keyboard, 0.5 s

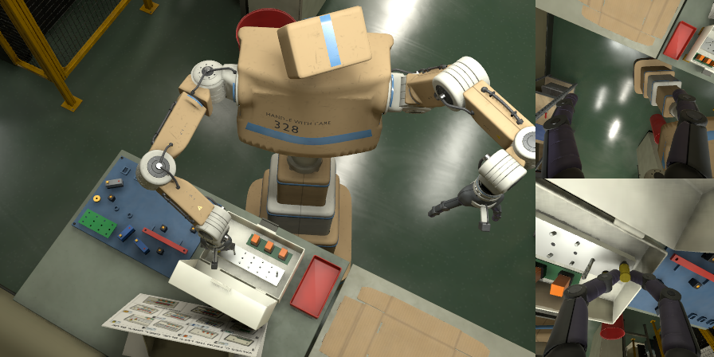R -180 1620 529, -6 99 12, -100 -6 6, 8, tips 0 -13 145, 0 12 146. L 448 1201 471, 0 100 0, -100 0 8, 126, tips 0 75 146, 0 -74 147. Base. Camera 1718, -1 90 43, 100 1 0

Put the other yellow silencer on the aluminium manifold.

R> a2 f2 s1 x8
